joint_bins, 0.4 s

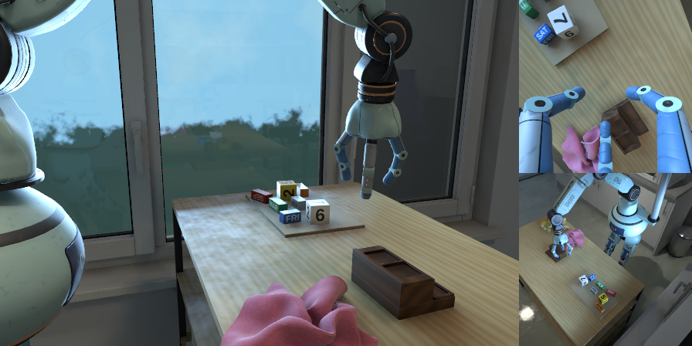R joints 10 39 87 16 46 46, 561 -56 150, 7 17 -98, 40 -91 -12, 68, tips 0 -42 146, 37 21 147, -36 21 147. Torso joints 285. Base. Camera 98 -677 352, 37 90 -24, 93 -38 0

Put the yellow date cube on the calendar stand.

110 104 176 157 75 120 122 128 128 128 128 128 128 128 128 128 128 128 128 128
